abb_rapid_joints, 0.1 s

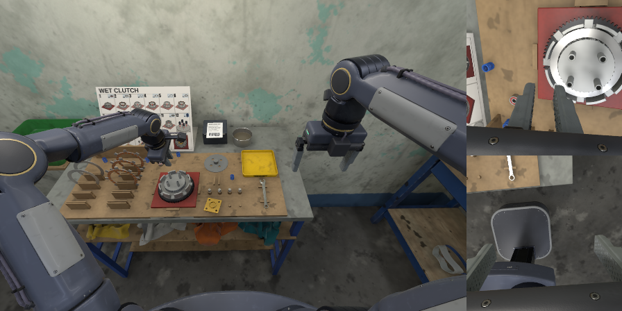R joints -1 5 15 94 -21 87 18, 389 -218 337, 0 0 -100, 0 -100 0, 110. L joints 19 40 29 82 -45 55 -70, 592 233 145, 24 -5 -97, -97 7 -24, 20. Torso joints 588. Base. Camera 54 -2 723, 70 -1 -72, -2 -100 0
T_ROB_R: MoveAbsJ [-1.2,5.3,15.1,93.6,-20.6,87.4,18.4], vmax, fine, tool0;
T_ROB_R: g_MoveTo 110.0;
T_ROB_L: MoveAbsJ [18.6,40.5,28.7,82.5,-45.1,54.7,-70.2], vmax, fine, tool0;
T_ROB_L: g_MoveTo 20.3;
Set_torso [588.0];
Set_base [0.0,0.0,0.0];

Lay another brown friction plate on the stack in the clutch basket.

T_ROB_R: MoveAbsJ [-1.2,5.3,15.1,93.5,-20.6,87.4,18.4], vmax, fine, tool0;
T_ROB_L: MoveAbsJ [28.4,31.9,34.1,92.1,-43.4,41.2,-79.1], vmax, fine, tool0;
T_ROB_L: g_MoveTo 39.3;
